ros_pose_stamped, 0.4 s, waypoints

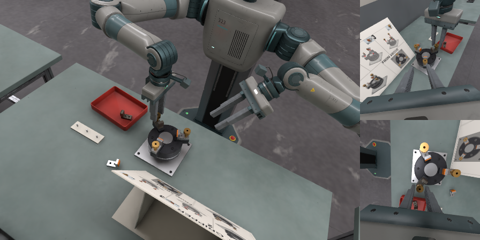R 593 -56 148, 0 -1 -100, 100 0 0, 33. L 548 149 224, 50 -52 -69, -72 -69 0, 43. Base. Camera 1063 237 805, -58 -25 -77, -52 84 12
right_pose: {position: {x: 0.5934, y: -0.0564, z: 0.1476}, orientation: {x: 0.707, y: 0.707, z: -0.003, w: 0.002}}
right_gripper: {position: 0.0329}
left_pose: {position: {x: 0.5481, y: 0.1486, z: 0.2242}, orientation: {x: 0.846, y: -0.360, z: 0.362, w: 0.154}}
left_gripper: {position: 0.0428}
base: {forward: 0.0000, left: 0.0000, turn_left: 0.000}

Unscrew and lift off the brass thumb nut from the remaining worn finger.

right_pose: {position: {x: 0.5936, y: -0.0559, z: 0.1477}, orientation: {x: 0.968, y: 0.251, z: -0.002, w: 0.001}}
left_pose: {position: {x: 0.5480, y: 0.1492, z: 0.2244}, orientation: {x: 0.846, y: -0.360, z: 0.363, w: 0.154}}
base: {forward: -0.0002, left: 0.0004, turn_left: 0.001}
